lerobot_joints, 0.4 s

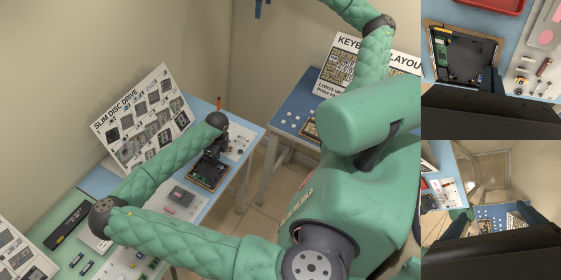R joints -27 87 54 105 95 -116 14, 543 -719 1225, 0 0 -100, 0 -100 0, 110. L joints 78 7 -99 110 -105 85 -82, 511 -226 833, 0 0 -100, -12 -99 1, 3. Torso joints 671. Camera 174 535 1978, 27 -57 -78, -90 -44 0
{"right_j1.pos": -27.0, "right_j2.pos": 87.5, "right_j3.pos": 53.9, "right_j4.pos": 104.8, "right_j5.pos": 94.6, "right_j6.pos": -116.3, "right_j7.pos": 14.1, "right_grip.pos": 100, "left_j1.pos": 77.6, "left_j2.pos": 6.9, "left_j3.pos": -98.5, "left_j4.pos": 110.2, "left_j5.pos": -105.4, "left_j6.pos": 84.5, "left_j7.pos": -82.0, "left_grip.pos": 3, "t1.pos": 670.7}

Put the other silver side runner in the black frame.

{"right_j1.pos": -27.0, "right_j2.pos": 87.5, "right_j3.pos": 53.9, "right_j4.pos": 104.8, "right_j5.pos": 94.6, "right_j6.pos": -116.3, "right_j7.pos": 14.2, "right_grip.pos": 100, "left_j1.pos": 77.5, "left_j2.pos": 7.0, "left_j3.pos": -98.7, "left_j4.pos": 110.3, "left_j5.pos": -105.6, "left_j6.pos": 84.4, "left_j7.pos": -82.0, "left_grip.pos": 4, "t1.pos": 670.7}
